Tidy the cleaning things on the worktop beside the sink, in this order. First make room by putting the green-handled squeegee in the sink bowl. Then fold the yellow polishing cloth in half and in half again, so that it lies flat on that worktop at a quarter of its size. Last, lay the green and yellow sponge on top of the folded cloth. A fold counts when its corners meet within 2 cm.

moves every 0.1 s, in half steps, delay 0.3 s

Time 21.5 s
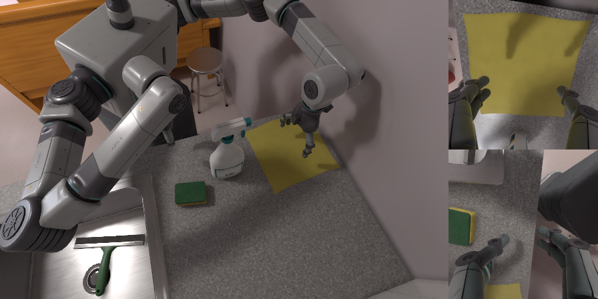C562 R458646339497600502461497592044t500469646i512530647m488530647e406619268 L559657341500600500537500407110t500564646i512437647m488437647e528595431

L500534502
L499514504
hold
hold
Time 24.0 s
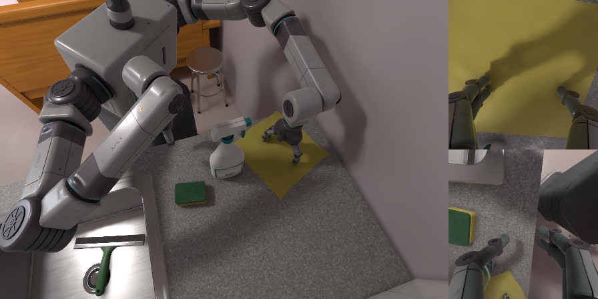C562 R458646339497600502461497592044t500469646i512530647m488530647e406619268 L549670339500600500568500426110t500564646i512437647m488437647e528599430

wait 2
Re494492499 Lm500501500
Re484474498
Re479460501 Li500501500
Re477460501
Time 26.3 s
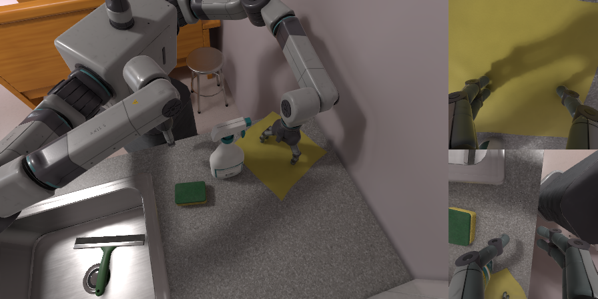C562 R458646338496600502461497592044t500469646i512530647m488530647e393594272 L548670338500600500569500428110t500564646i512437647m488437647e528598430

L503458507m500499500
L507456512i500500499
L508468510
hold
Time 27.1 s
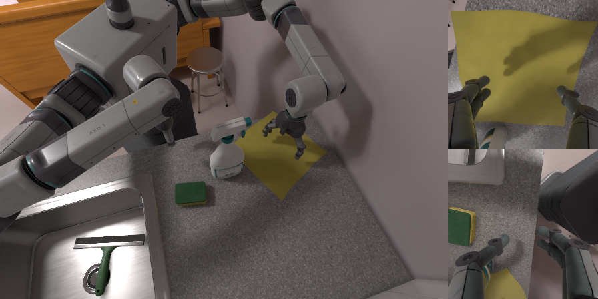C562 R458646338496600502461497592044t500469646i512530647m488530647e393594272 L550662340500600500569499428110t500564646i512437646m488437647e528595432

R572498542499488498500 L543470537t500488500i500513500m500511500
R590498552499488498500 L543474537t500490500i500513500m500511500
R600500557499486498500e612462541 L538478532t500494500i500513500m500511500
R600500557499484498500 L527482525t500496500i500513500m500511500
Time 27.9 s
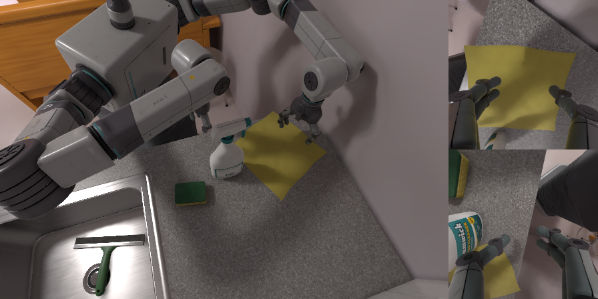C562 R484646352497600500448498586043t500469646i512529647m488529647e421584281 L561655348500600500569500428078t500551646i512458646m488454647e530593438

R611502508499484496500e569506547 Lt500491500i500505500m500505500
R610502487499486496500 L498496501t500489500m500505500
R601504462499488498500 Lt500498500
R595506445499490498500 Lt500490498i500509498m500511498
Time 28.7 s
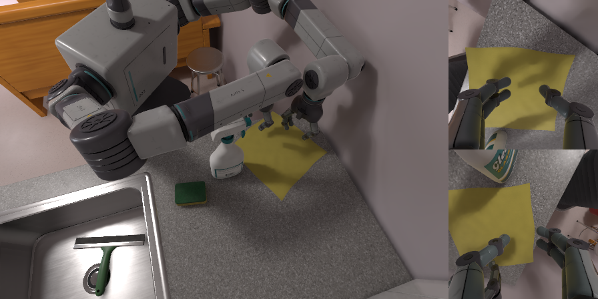C562 R530649349500600499432500573043t500469646i512529647m488529647e451588298 L561655349500600500569499428039t500531645i512475646m488475646e530593438

R514520417
R506516442
R500508473500498500500
R500500492
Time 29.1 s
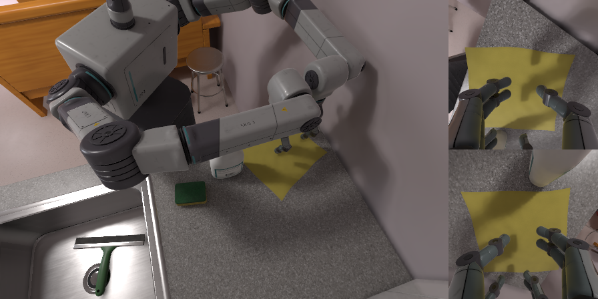C562 R538654330500600499431501572043t500469646i512529647m488529647e450594294 L561655348500600500569499428041t500530645i512472646m488471646e530593439

hold
hold
hold
hold
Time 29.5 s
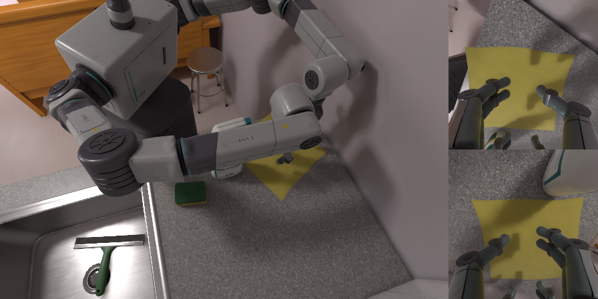C562 R538655326500600500430500572043t500469646i512529647m488529647e449595293 L561655348500600500569499428042t500530645i512471646m488471646e530593439

hold
R496498501 L498498500
hold
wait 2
R498518501 L497516503
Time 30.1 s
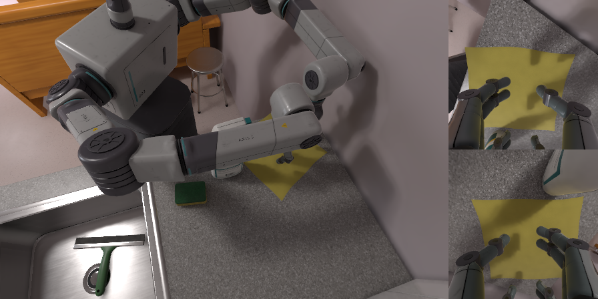C562 R538655326500600499430501572043t500469646i512529647m488529647e449595293 L561655348500600500569499428042t500530645i512471646m488471646e530593438

R498538501500502498500 L495538503498500500500
R496556501e507518497 L497554503
R496554499e509522498 L497554503
R498546501e510522500 L497546503
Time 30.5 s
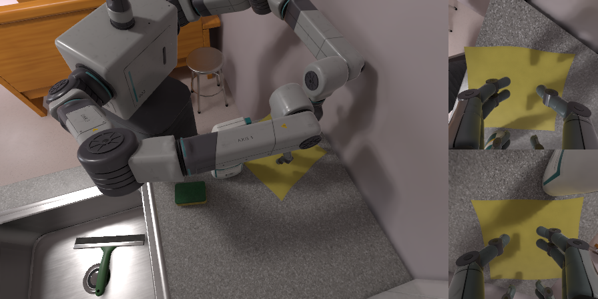C562 R538658326501600499430501572043t500469646i512529647m488529647e449596292 L561658348501600499569499428042t500530645i512471646m488471646e531595439

R498532501 L498532501
R498516501 L498516501
hold
L498498501
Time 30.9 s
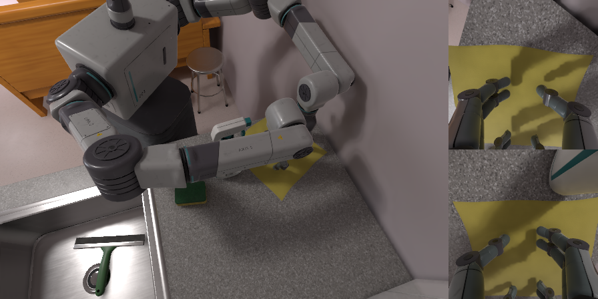C562 R538668326501600500431501572043t500469646i512529647m488529647e450599292 L561668348500600499569499428042t500530645i512471646m488471646e532598439

hold
R498500501
R498502501 L500500502
R498504500498500500500 L498504501
hold
Rm500501500 L500504502t500500501
Li500499501m500500501
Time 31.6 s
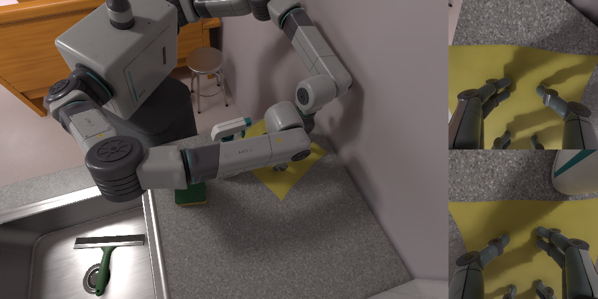C562 R537670326501600500431501572042t500469646i512529646m488529646e450600292 L560670348500600499569499428042t500530645i512471646m488471646e532599439

R498504500
Ri500500501 Li500499501
hold
Rt500503500i500498501m500498501 Lt500497500i500502501m500502501
Rt500505500i500496501m500496501 L500506500t500494499i500504500m500505500
R500504498t500505500m500496500 L502506499500500498500t500494500i500505500
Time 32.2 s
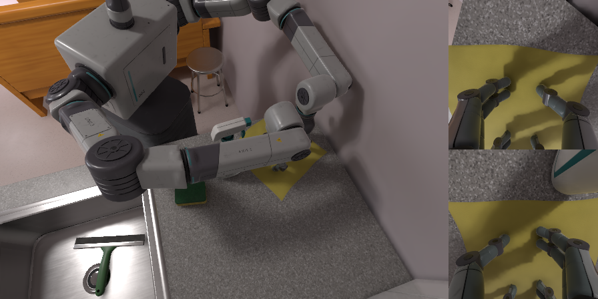C562 R537670326501600500431501572042t500469646i512529646m488529646e450600292 L560670348500600499569499428041t500530646i512471646m488471646e532599438

R501506494t500505500i500495500m500495500 L503506497t500495500i500505500m500505500
R504506493t500505500i500495500m500495500 L505504497t500495500i500505500m500505500
R504504493498500500500t500505500i500495500m500495500 L505506497t500495500i500504500
R503504495t500505500i500495500m500495500 L505506497t500495500i500504500m500504500
R503504497t500505500i500496500m500496500 L505506497t500495500i500504500m500504500
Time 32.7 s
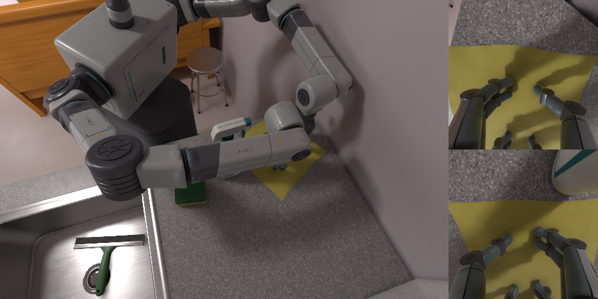C562 R538670326501600500431501572032t500475646i512525646m488524646e450600292 L561670348501600500569499428030t500523646i512476646m488476646e532600437

R503504495t500505500i500496500m500496500 L502506499t500495500i500504500m500504500
R503504495t500505500i500496500m500496500 L502504499t500496500i500504500m500504500
R503506495t500505500i500496501m500496501 L502506499t500496501i500504501m500504501
R503506497t500504501i500497501m500496501 L505506497499502498500t500496501
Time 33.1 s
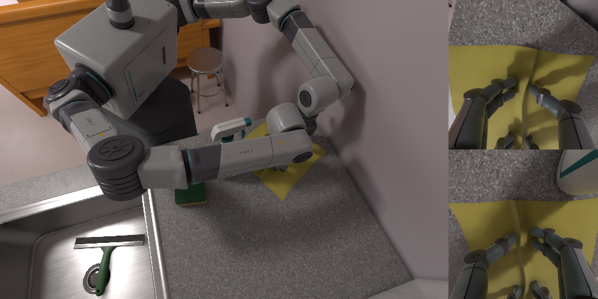C562 R539670325501600499431501572021t500481645i512519646m488519646e450600292 L562670347501600499570499428020t500517645i512481646m488480646e531600436

R503506497498500500500t500504501i500497501m500496501 L505506497t500496501i500504501m500504501
R503506497t500505500i500496500m500496500 Lt500495500i500505500m500504500
R503506495t500506500i500495500m500495500 L502506499t500495500i500505500m500505500
Rt500506500i500495500m500495500 L502508499t500495500i500505500m500505500
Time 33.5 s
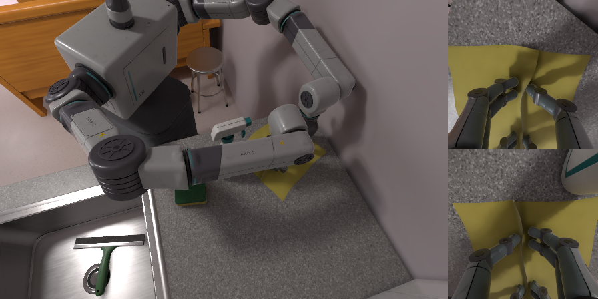C562 R540670324501600499431502572010t500487646i512515646m488514646e451600293 L563670346502600498569498428010t500511646i512485646m488484646e531601435

Rt500505500 Lt500495500i500505500
Rt500506500i500495500m500495500 L500506502t500495500i500505500m500505500
Rt500500499i500495500m500494500 Lt500499500i500505500m500505500
Rt500500499 Lt500500499i500506500m500506500
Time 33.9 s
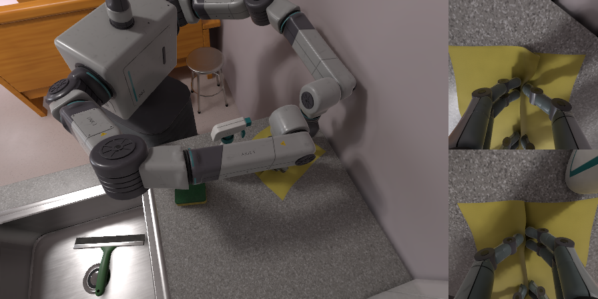C562 R541670323502600499431502572001t500492646i512511646m488510647e451601293 L564670345502600498569497428001t500507646i512489647m488488647e531601435

Ri500493499m500498499 Li500506499m500502499
Ri500494499 Li500507499
Ri500494499 L500506502t500497499i500502499m500502499
Rt500505498i500497499m500496499 Lt500492497i500505498m500506498
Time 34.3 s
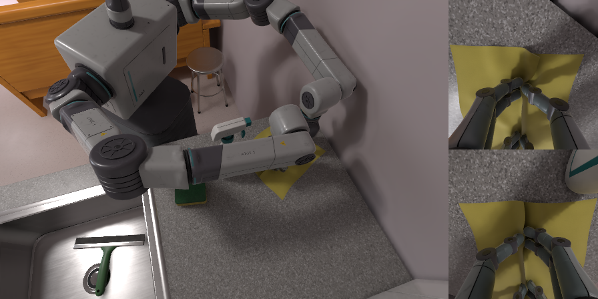C562 R541669323502600499431502572000t500492646i512508647m488507647e451600293 L564670345502600498569497428000t500507646i512492647m488491647e531601434

Rt500510496i500494497m500492497 Lt500487495i500508496m500510497
Rt500514493i500490495m500488495 L499506504t500485493i500511495m500511496
Rt500514493
hold
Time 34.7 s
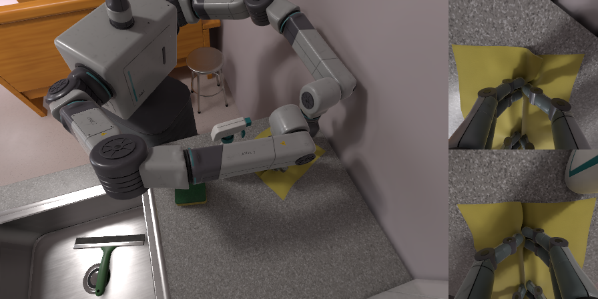C562 R541670323502600499431502572000t500492646i512506647m488507647e451600293 L564670345502600498569497428000t500507646i512494647m488493647e531601434

hold
R496498499 L499498504
R496488499 L499490504
R496478499 L499478504
R496470501 L499470504
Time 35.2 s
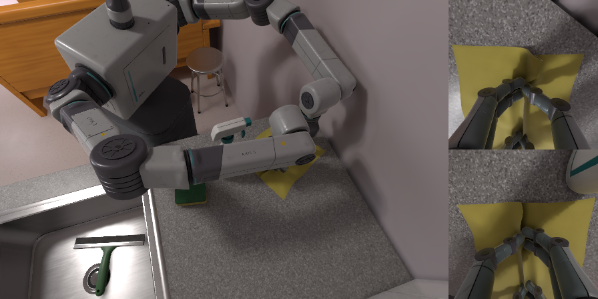C562 R541670323502600498431502572000t500493645i512505647m488506646e451600293 L564670345502600498569497427000t500507646i512494647m488493647e531601435

R495478503 L499476506
R498490501
hold
hold
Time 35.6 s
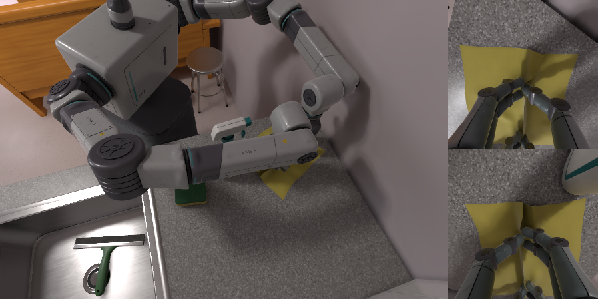C562 R540666323502600498431502572000t500493645i512505646m488506646e450599293 L563666345502600498569498427000t500506646i512494647m488493647e531599435

hold
R496498501
hold
hold
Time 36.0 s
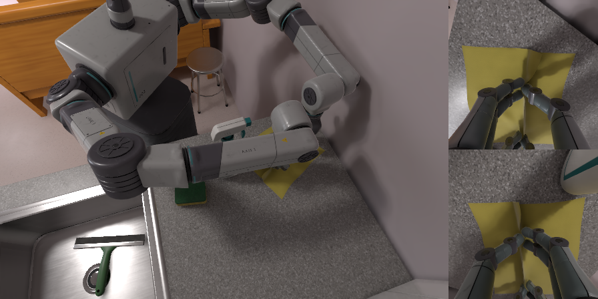C562 R541666323501600498431502572000t500493645i512505646m488506646e451599293 L564666345502600498569498427000t500506646i512494647m488493647e531599435

R500488502497500497500 L501488504497500497500
R501476502491500494500 L501476504494500492500
R507458506486502489500 L507456506487500487500
R512442509481502483500 L511442507481500483500
